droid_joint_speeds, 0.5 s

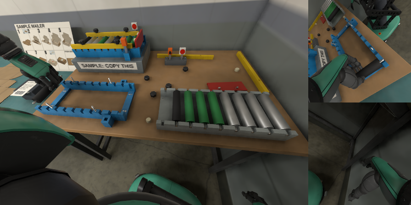R joints -50 12 11 126 19 -30 -3, 225 -289 603, 0 0 -100, 100 0 0, 96, tips 15 -12 123, 21 106 124, 4 106 125, -13 107 122, -28 104 102. L joints 58 113 -59 84 123 -85 -105, 285 638 946, -3 35 -94, -23 91 35, 20, tips 15 -31 124, 21 -67 125, 4 -67 125, -12 -64 121, -27 -63 109. Torso joints 205. Base. Head 24 42. Camera 149 34 1247, 55 30 -78, 40 -91 -7

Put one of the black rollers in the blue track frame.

[0.00, 0.00, 0.00, 0.00, 0.00, 0.00, 0.00, 0.00, 0.000, 0.000, 0.000, 0.000, 0.000, 0.000, 0.000, 0.000, 0.000, 0.000, 0.000, 0.000, 0.000, 0.000, 0.000, -0.02, -0.03, -0.02, -0.04, 0.00, 0.01, 0.02, 0.94, 0.000, 0.000, 0.000, 0.000, 0.000, 0.000, 0.000, 0.000, 0.000, 0.000, 0.000, 0.000, 0.000, 0.000, 0.000, 0.000, 0.000, 0.000, 0.000, 0.00, 0.00]
